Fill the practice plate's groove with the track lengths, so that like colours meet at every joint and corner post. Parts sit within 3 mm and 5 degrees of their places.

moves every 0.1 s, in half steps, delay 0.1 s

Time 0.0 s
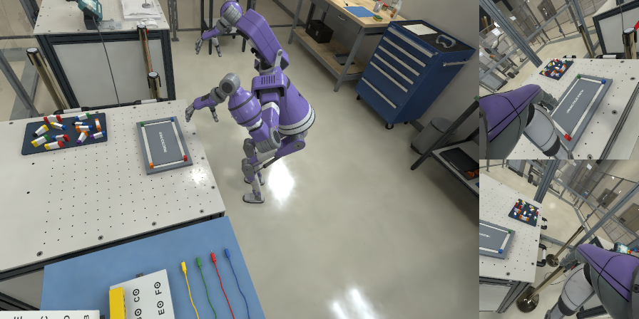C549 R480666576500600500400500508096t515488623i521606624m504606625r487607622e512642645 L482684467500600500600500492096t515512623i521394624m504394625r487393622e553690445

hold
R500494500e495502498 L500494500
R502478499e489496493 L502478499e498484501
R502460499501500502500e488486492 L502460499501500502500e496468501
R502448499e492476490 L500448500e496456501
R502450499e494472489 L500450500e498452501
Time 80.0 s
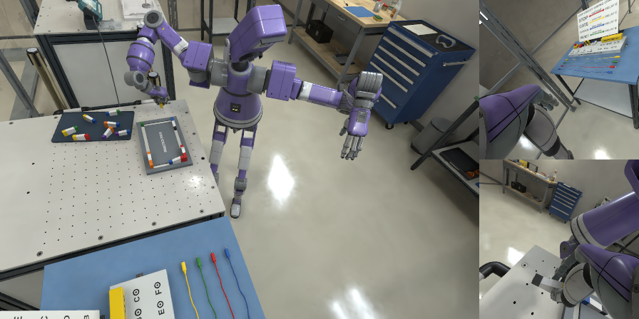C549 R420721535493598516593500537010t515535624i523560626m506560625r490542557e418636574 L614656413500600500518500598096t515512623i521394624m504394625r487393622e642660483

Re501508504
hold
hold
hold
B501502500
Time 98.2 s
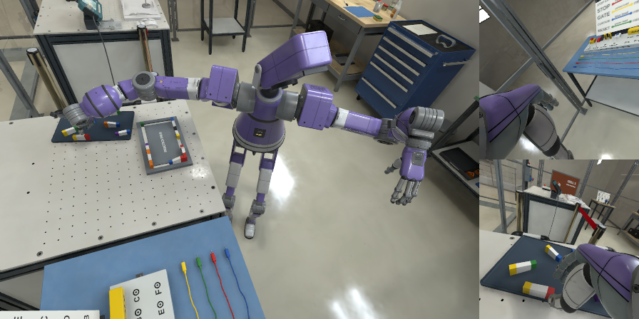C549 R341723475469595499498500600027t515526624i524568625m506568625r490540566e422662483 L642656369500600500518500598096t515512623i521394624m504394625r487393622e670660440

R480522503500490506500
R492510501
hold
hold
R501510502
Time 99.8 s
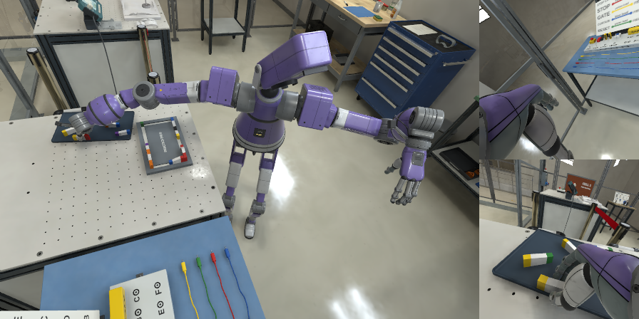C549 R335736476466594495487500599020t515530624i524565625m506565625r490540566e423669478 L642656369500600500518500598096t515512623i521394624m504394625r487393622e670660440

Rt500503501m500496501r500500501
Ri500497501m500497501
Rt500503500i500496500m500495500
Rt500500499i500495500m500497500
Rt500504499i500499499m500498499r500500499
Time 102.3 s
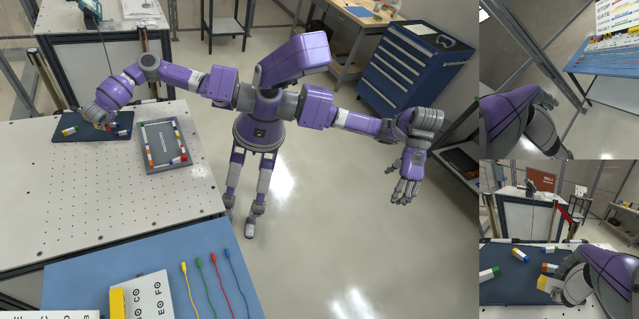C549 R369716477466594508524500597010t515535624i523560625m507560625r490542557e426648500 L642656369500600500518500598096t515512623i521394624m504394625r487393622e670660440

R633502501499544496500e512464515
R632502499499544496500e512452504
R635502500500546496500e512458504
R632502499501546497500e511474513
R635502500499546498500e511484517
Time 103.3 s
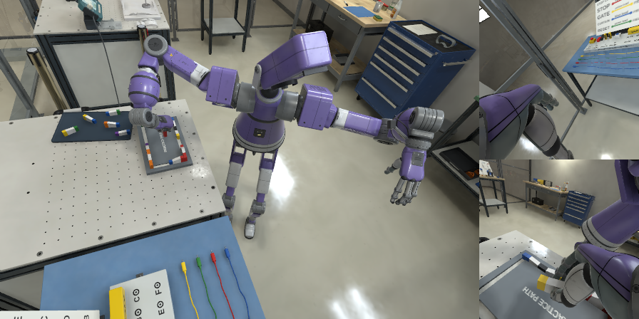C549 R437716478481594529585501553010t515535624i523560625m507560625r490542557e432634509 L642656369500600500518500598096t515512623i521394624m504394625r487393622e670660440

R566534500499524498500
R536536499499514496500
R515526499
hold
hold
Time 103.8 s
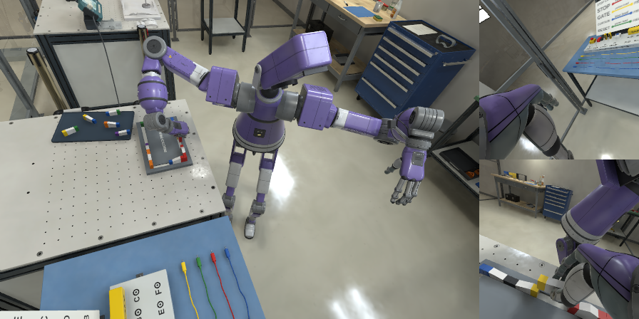C549 R453723478488594532593500536010t515535624i523560625m507560625r490542557e431635508 L642656369500600500518500598096t515512623i521394624m504394625r487393622e670660440

hold
R500502500502500499500
R499508498504500500500
R499512496504500500500
R500512496504498499500
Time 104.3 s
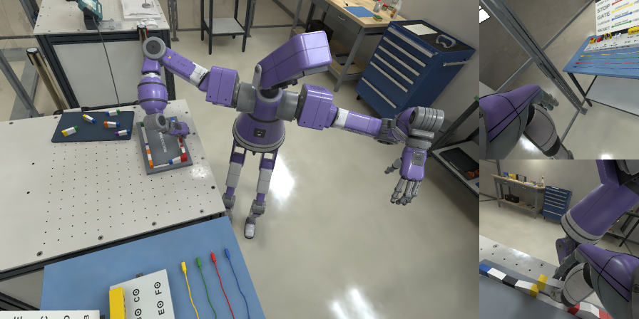C549 R453724478488594533593499536010t515535624i523560625m507560625r490542557e431636507 L642656369500600500518500598096t515512623i521394624m504394625r487393622e670660440

R501512497
R501510497
R500506496
R502504495
R501508497
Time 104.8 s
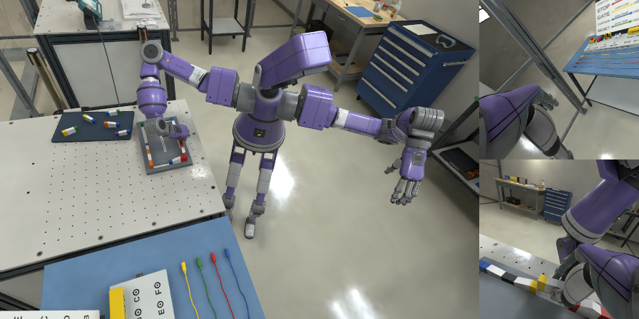C549 R453727477488593535593498537010t515535624i523560625m507560625r490542557e429639504 L642656369500600500518500598096t515512623i521394624m504394625r487393622e670660440

R500510500
R500512500
R500512500
R500512500
R500512500
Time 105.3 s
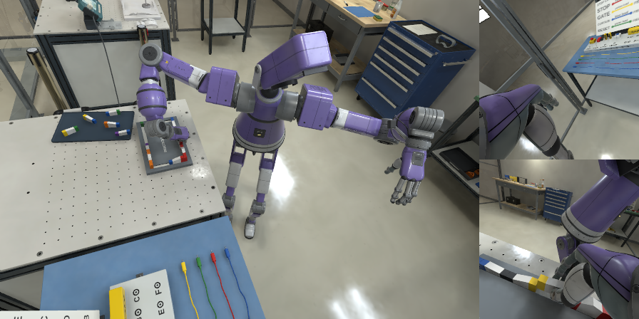C549 R453729477488593535593498537010t515535624i523560625m507560625r490542557e428640503 L642656369500600500518500598096t515512623i521394624m504394625r487393622e670660440

R500512500
R501512502
R501512502
R500510500
R499510498
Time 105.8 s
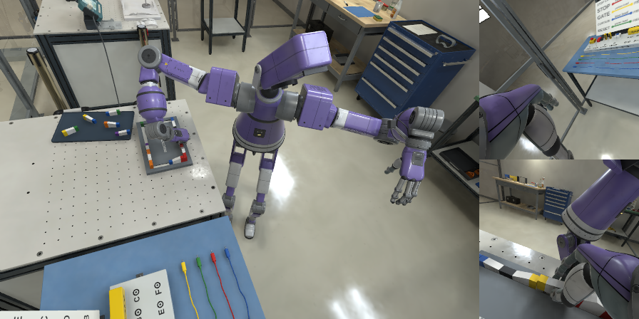C549 R453733477488593535593498537010t515535624i523560625m507560625r490542557e427642502 L642656369500600500518500598096t515512623i521394624m504394625r487393622e670660440

R500510500
R500508500
R500504500
hold
hold
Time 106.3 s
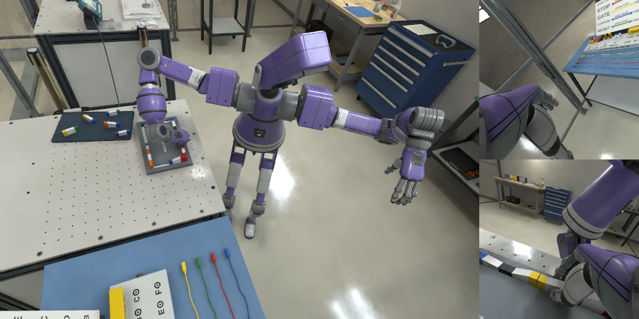C549 R453734477488593535593498537010t515534624i523560625m507560625r490542557e427643501 L642656369500600500518500598096t515512623i521394624m504394625r487393622e670660440

R500500500
hold
hold
hold
R500500500
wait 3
Rt501506498i500497499m499498499
Rt500502500i500499500m500499500
Rt500499500i500501500m500501500
Rt500499500i500502500
Rt500498500i500502500m500502500
Rt500498500i500503500m500503500
Rt500498500i500502500
Ri500501500
hold
hold
R500482500t500495500i500505500m500506500r500499502
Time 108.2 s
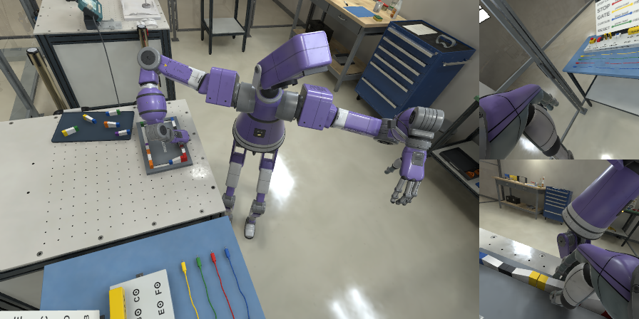C549 R453734477488593535593498537018t515531624i524563625m506563625r490542557e427643501 L642656369500600500518500598096t515512623i521394624m504394625r487393622e670660440

R498462501500502500500t500490500i500510500m500512500r500499505
R491440499498504501500t500490500m500510500r500499506
R477430496496510500500m500505500r500499505
R438438483489528498500r500499504
R399458472483546496500e520486535
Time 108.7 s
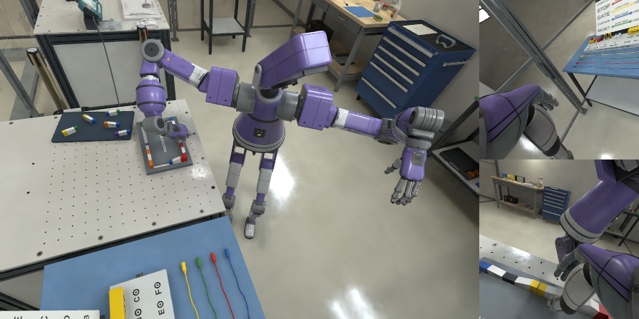C549 R451724477489594533594499534038t515521624i524573625m507574625r490541563e431636506 L642656369500600500518500598096t515512623i521394624m504394625r487393622e670660440

R376480468477556496500
R368494467473560497500
R368500467473560502500
R367502465474560506500
R369502466476560509500e486536490
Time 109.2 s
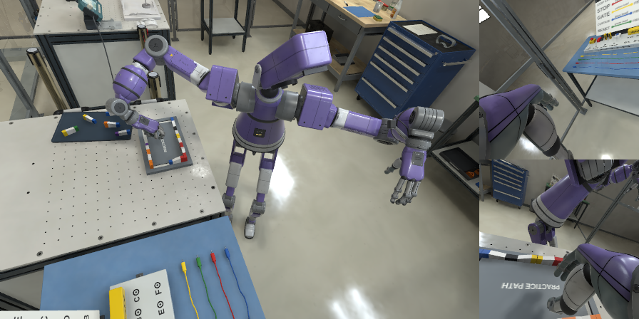C549 R422718468504599515599498487039t515520624i524573625m506574625r490540566e432636510 L642656369500600500518500598096t515512623i521394624m504394625r487393622e670660439

R371502466477560513500e484538487
R369502464476562516500e485538482
R373502465479560517500
R372502463480560520500
R374502462483560522500
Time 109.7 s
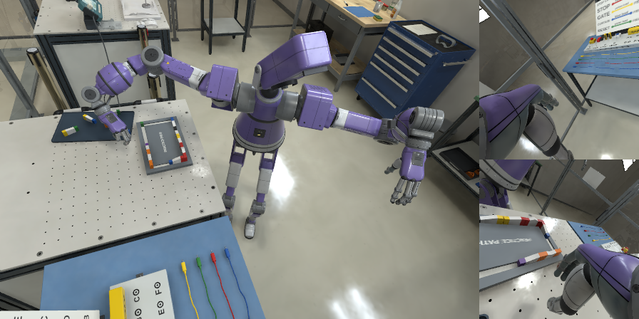C549 R389718458497600494579498438039t515520624i524573625m506574625r490540566e428646506 L642656369500600500518500598096t515512623i521394624m504394625r487393622e670660439

R372506461485562523500
R374510462488560524500
R388522465490554523500
R410534472493544520500
R444542483497528514500
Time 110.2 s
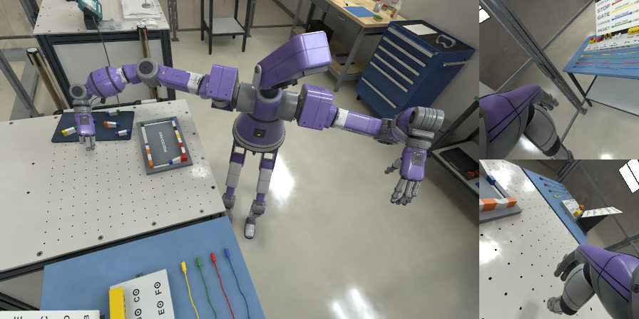C549 R357720449475596488539499408039t515520624i524573625m506574625r490540566e424655495 L642656369500600500518500598096t515512623i521394624m504394625r487393622e670660440

R476542492
R493528498500504504500
hold
hold
hold
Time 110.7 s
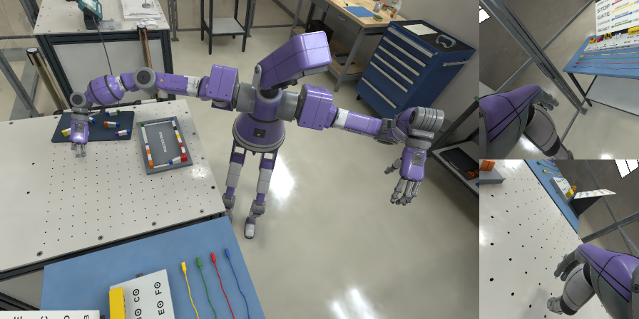C549 R349727447467594490527499404039t515520624i524573625m506574625r490540566e423659490 L642656369500600500518500598096t515512623i521394624m504394625r487393622e670660439

hold
hold
R502502499
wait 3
B498498500
B493494500
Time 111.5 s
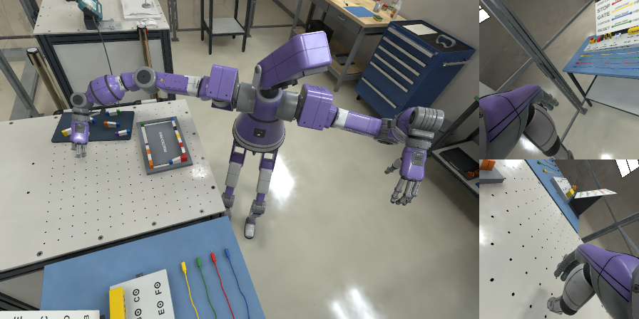C549 R350727446467594491526500404039t515520624i524573625m506574625r490540566e423659490 L642656369500600500518500598096t515512623i521394624m504394625r487393622e670660440

B486487500
B479480500
B473473499
B468469499
B464465499
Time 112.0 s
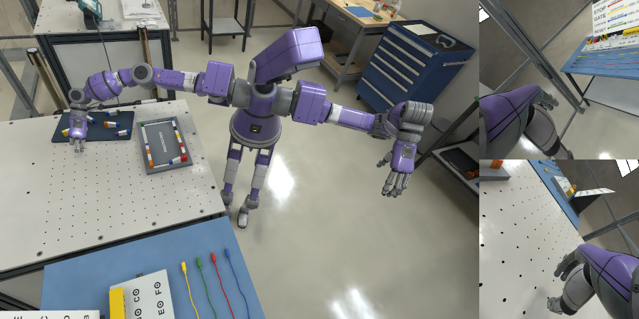C549 R344727455467594491526500404039t515520624i524573625m506574625r490540566e417659499 L636656378500600500518500598096t515512623i521394624m504394625r487393622e664660448

B463464500
B464465499
B465466499
B468470499
B472473500
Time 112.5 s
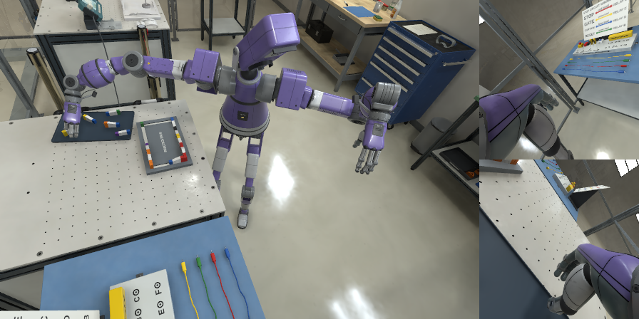C549 R329727478467594491526499403039t515520624i524573625m506574625r490540566e403659521 L621655400500600500518500598096t515512623i521394624m504394625r487393622e650660469

B479479500
B486486500
B494494500
hold
hold
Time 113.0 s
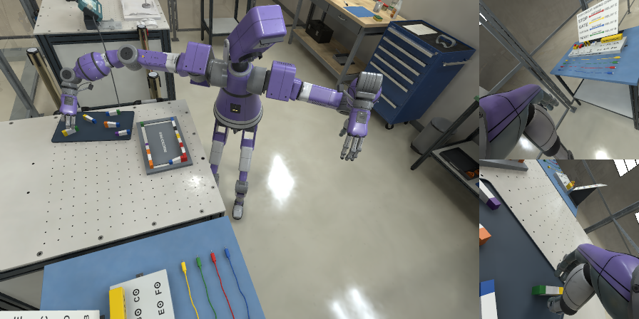C549 R321728490467594490526499403039t515520624i524573625m506574625r490540566e395659533 L613655411500600500518500598096t515512623i521394624m504394625r487393622e642660481

hold
hold
hold
hold
hold
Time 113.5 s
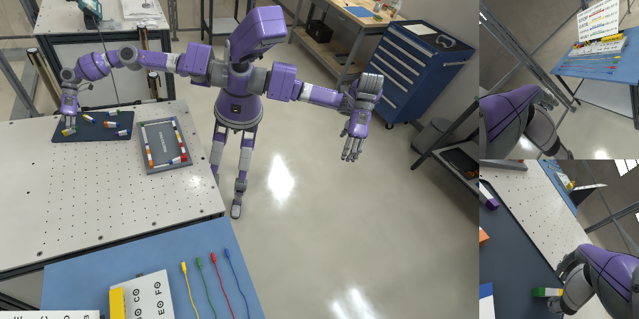C549 R322727489467594491526500403039t515520624i524573625m506574625r490540566e395659533 L614656411500600500518500598096t515512623i521394624m504394625r487393622e642660481

R498508501
R495518504
R496534501
R498540501501500502500t500504500i500497500m500497500
R500534500t500505500i500495500m500495500
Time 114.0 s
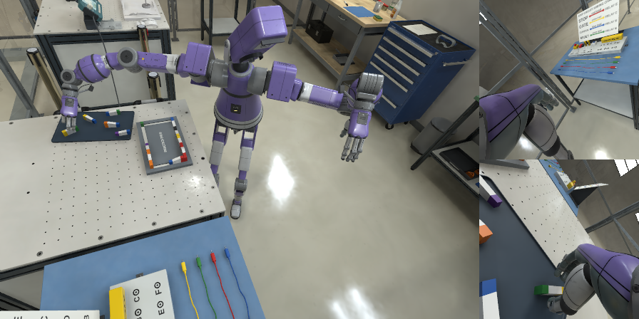C549 R321731490467594491526499403039t515520624i524573625m506574625r490540566e395662530 L614656411500600500518500598096t515512623i521394624m504394625r487393622e642660481

R500520500
R500510500t500504500i500498500m500499500
Rt500501500i500499500m500499500
R500500500
Rt500502500i500497500m500497500
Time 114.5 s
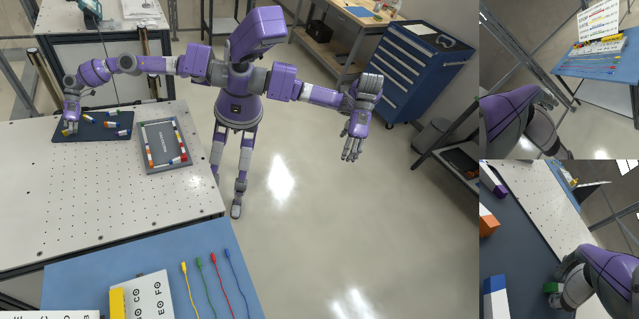C549 R321736490466594491526500403028t515526624i524569625m506570625r490540566e395665528 L614656411500600500518500598096t515512623i521394624m504394625r487393622e642660481

Rt500505500i500495500m500495500
Ri500495500
Rt500505500i500495500m500495500
Rt500504500i500495500m500495500
Rt500505500i500495500m500495500
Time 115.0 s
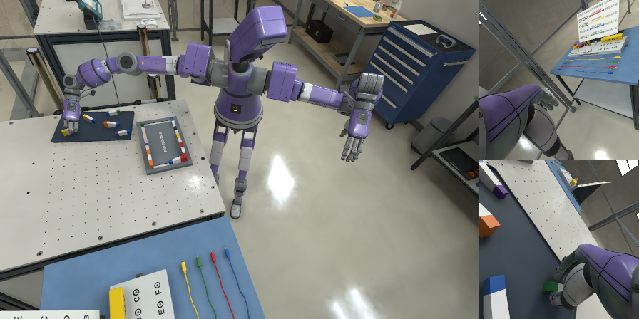C549 R321736489466594491526500403019t515530625i524563625m506564625r490540566e395665528 L614656411500600500518500598096t515512623i521394624m504394625r487393622e642660481

Rt500505500i500495500m500495500
Rt499500500i500495500m500500499
Rt500503499i500499499m500498499
Rt500508497i499498498m500497498r500500499
Rt501510497i499498499m500496499r500500497
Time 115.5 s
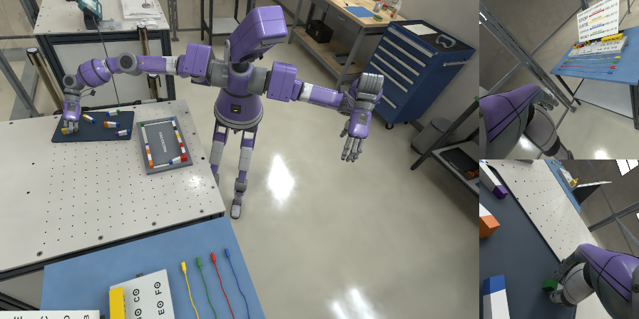C549 R321736489466594491526500403012t515532625i524557626m507561625r490540566e395665528 L614656411500600500518500598096t515512623i521394624m504394625r487393622e642660481

hold
Ri499496499r500500497
Rt500507498i499495498m499496498r500500497
hold
R500498500r500500497
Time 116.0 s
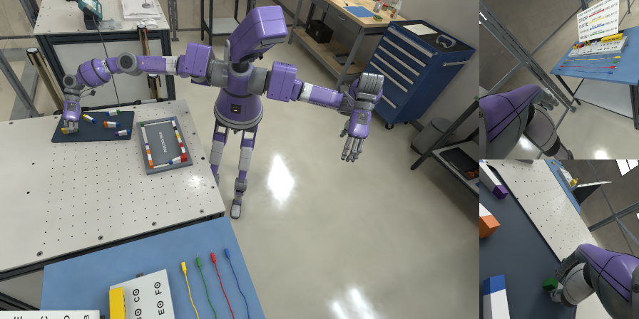C549 R321736489466594491526500403010t515534624i523559625m507560625r490540562e395665528 L614656411500600500518500598096t515512623i521394624m504394625r487393622e642660481

R500482500
R500462500500498500500
R508442503500490500500i500496499r500501499
R522436507500478500500
R542446514500454500500
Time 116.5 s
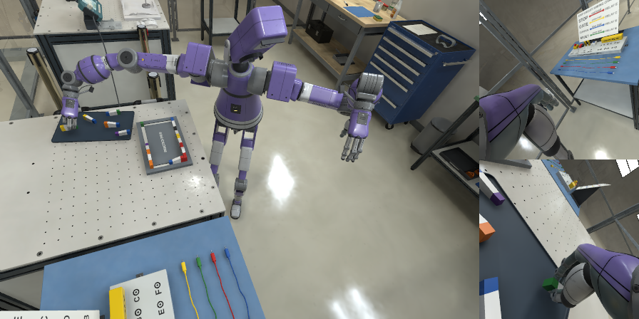C549 R322729489466594490529500404010t515534624i523558625m506560625r490540559e395661531 L614656411500600500518500598096t515512623i521394624m504394625r487393622e642660481

R560464518499432498500r500501499
R567482519499424498500
R569492519499420498500
R569498519501420497500
R571502518501420497500
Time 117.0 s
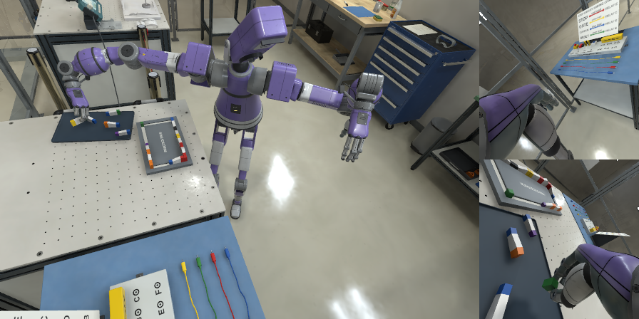C549 R336720493476594474575500434010t515534624i524558625m506560625r490542557e395658533 L614656411500600500518500598096t515512623i521394624m504394625r487393622e642660481

R569502519500422500500
R569502519500420500500
R569500519501420497500
R568502515501420497500
R570502516501420497500e506486521
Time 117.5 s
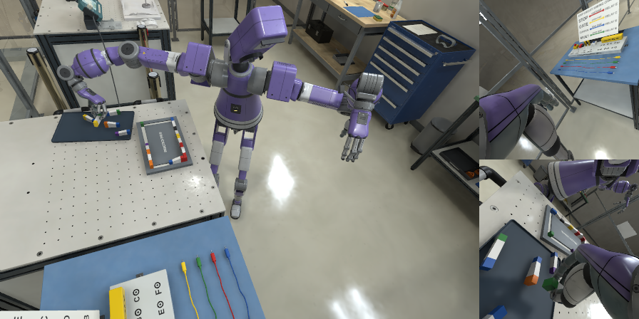C549 R354720498499594465600501498010t515534624i524558625m506560625r490542557e395656534 L614656411500600500518500598096t515512623i521394624m504394625r487393622e642660481

R570502516501420497500e507488525
R568500515500420500500
R567500513500422500500
R570500514501422497500
R570500514501422497500
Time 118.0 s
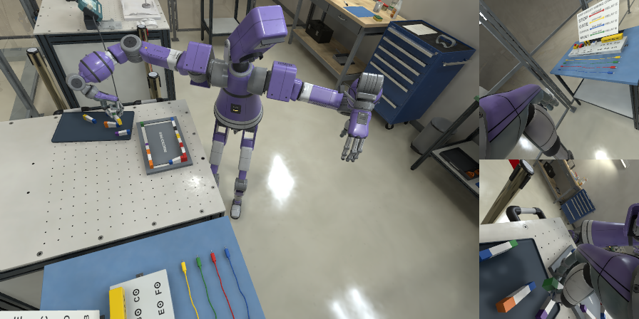C549 R373721502521594473577501564010t515534624i524558625m506560625r490542557e397651541 L614656411500600500518500598096t515512623i521394624m504394625r487393622e642660481

R569500512502420499500
R571500512500422500500
R571502513499422498500e507492519
R571506512501422497500e505486509
R564510510502428499500
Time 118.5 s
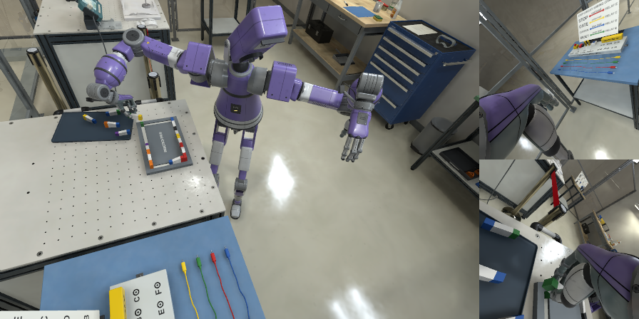C549 R391721507534594494517500599010t515534624i524558625m506560625r490542557e399647546 L614656411500600500518500598096t515512623i521394624m504394625r487393622e642660481

R562516511502436499500
R546520508499452498500
R534526506499466498500
R518518502499482498500
hold
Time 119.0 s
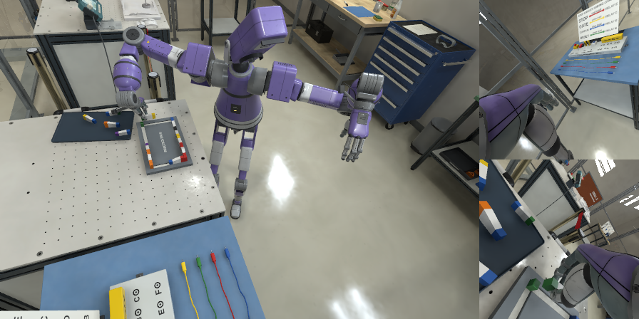C549 R405725510532594512466500594010t515534624i524558625m506560625r490542557e399645545 L614656411500600500518500598096t515512623i521394624m504394625r487393622e642660481

hold
hold
R503502501504510500500
R505504502506520500500
R505506502506516500500
